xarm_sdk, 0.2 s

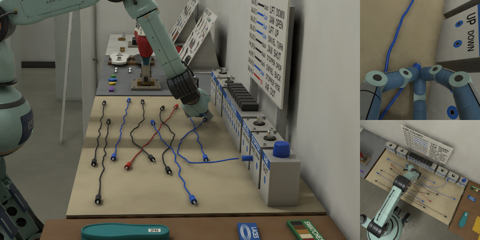R 614 168 811, 36 75 -56, 90 -12 42, 1, tips 0 -10 144, 7 3 143, -7 3 144. Base. Camera 401 -1763 1344, 7 96 -28, 100 -6 2
arm.set_servo_cartesian([614.2, 168.4, 811.4, 143.2, -45.6, 110.8])
arm.set_gripper_position(4)
arm.move_thumb(0.0, -10.0, 144.1)
arm.move_index(6.9, 2.7, 143.1)
arm.move_middle(-6.7, 3.4, 143.6)
base.move(0.0, 0.0, 0.0)

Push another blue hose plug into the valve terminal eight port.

arm.set_servo_cartesian([617.0, 171.5, 811.1, 143.2, -45.6, 113.6])
arm.set_gripper_position(140)
arm.move_thumb(0.0, -19.9, 146.7)
arm.move_index(16.9, 9.9, 146.7)
arm.move_middle(-17.0, 9.4, 146.5)
base.move(-0.1, -0.1, 0.0)
